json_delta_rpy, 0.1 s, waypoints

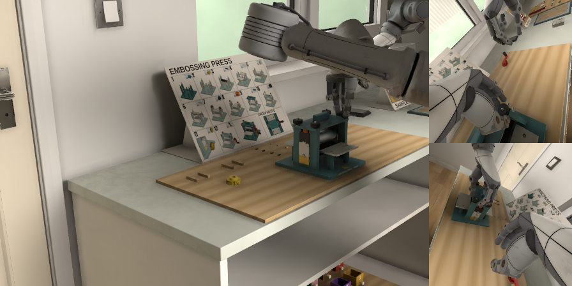R 566 -253 956, 1 0 -100, 51 86 0, 29, tips 15 28 134, 25 73 135, 7 73 135, -11 43 71. L 528 -48 914, -2 0 -100, -77 64 2, 27, tips 15 -29 134, 26 -72 135, 7 -73 135, -11 -43 71. Base. Camera -283 1229 1281, 69 -67 -29, -70 -71 -3

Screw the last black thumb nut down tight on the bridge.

{"right": {"position": {"x": -0.5, "y": -1.0, "z": 0.0}, "rotation": {"roll": 0.0, "pitch": 0.0, "yaw": -0.3}, "thumb": {"thumb_x": 0.1, "thumb_y": -0.1, "thumb_z": 0.1}, "index": {"index_x": 0.4, "index_y": -0.3, "index_z": -0.5}, "middle": {"middle_x": 0.0, "middle_y": 0.3, "middle_z": 0.2}, "ring": {"ring_x": 0.0, "ring_y": -0.1, "ring_z": -0.5}}, "left": {"position": {"x": -0.1, "y": -1.6, "z": 0.9}, "rotation": {"roll": 0.1, "pitch": -1.2, "yaw": 38.3}, "thumb": {"thumb_x": 0.5, "thumb_y": -1.1, "thumb_z": 0.0}, "index": {"index_x": -0.1, "index_y": 1.3, "index_z": 0.0}, "middle": {"middle_x": 0.5, "middle_y": 1.1, "middle_z": 0.4}, "ring": {"ring_x": 0.0, "ring_y": -0.1, "ring_z": -0.8}}, "base": {"forward": -0.1, "left": -0.2, "turn_left": 0.0}}
